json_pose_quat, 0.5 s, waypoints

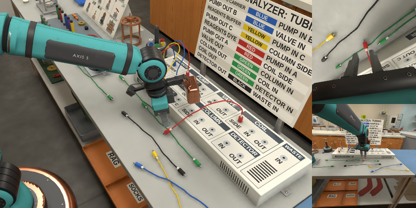R 589 -303 78, 17 -12 -98, 57 82 0, 28. Camera 105 -848 769, 48 59 -65, 78 -63 0
{"arm": {"position": [0.589, -0.303, 0.078], "rotation": [0.102, 0.296, 0.949, -0.032], "gripper": 0.028}}

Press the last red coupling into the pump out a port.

{"arm": {"position": [0.591, -0.298, 0.075], "rotation": [0.097, 0.304, 0.947, -0.031]}}
